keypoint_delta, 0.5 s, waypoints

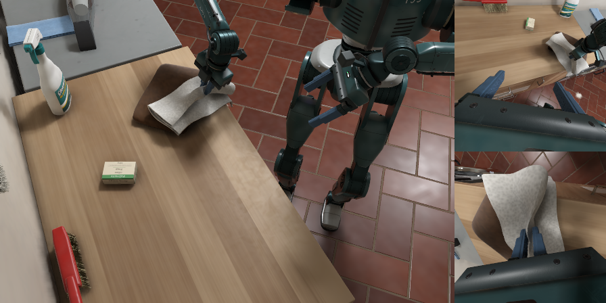R -50 875 894, -27 95 15, 67 30 -68, 12. L 210 675 643, -71 71 2, 2 0 100, 101. Camera 940, 2 80 60, 100 -2 0

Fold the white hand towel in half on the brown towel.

R493496507512505488506500493 L500500500
